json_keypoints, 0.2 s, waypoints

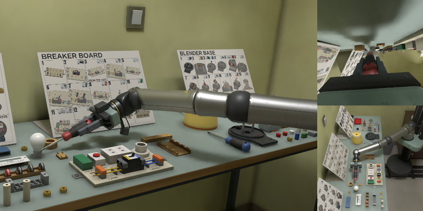R 902 -72 63, 70 60 -37, -65 76 0, 33. Camera 601 1122 500, 5 -96 -27, -99 -7 9
{"arm": {"points": [817.5, -145.1, 107.1, 919.1, -92.5, 62.4, 884.8, -52.4, 62.6]}}

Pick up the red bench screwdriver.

{"arm": {"points": [815.8, -145.9, 102.8, 906.3, -78.9, 60.1, 893.0, -63.9, 60.2]}}
